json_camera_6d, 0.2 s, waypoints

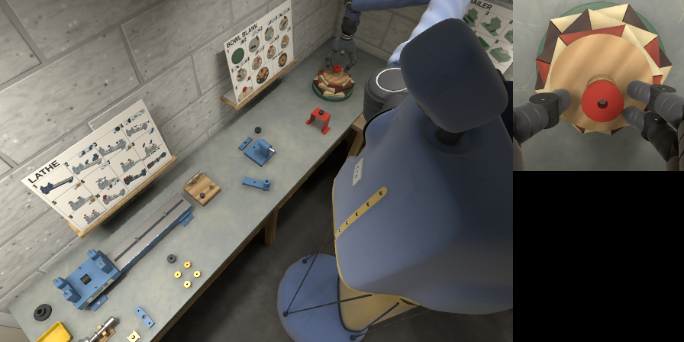R 435 -550 1664, 0 54 84, -93 -30 20, 56, tips 0 -40 177, 15 39 178, -15 38 178. Base. Camera 2106, 0 -54 -84
{"arm": {"position": [0.435, -0.550, 1.664], "rotation": [-0.356, 0.788, -0.503, -0.934, -0.298, 0.195], "gripper": 0.056, "thumb": [0.000, -0.040, 0.177], "index": [0.015, 0.039, 0.178], "middle": [-0.015, 0.038, 0.178]}, "base": [0.000, 0.000, 0.000]}

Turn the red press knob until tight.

{"arm": {"position": [0.436, -0.552, 1.665], "rotation": [0.072, 0.840, -0.537, -0.997, 0.064, -0.035], "gripper": 0.056, "thumb": [0.000, -0.040, 0.177], "index": [0.015, 0.039, 0.178], "middle": [-0.015, 0.039, 0.178]}, "base": [0.000, 0.000, 0.000]}
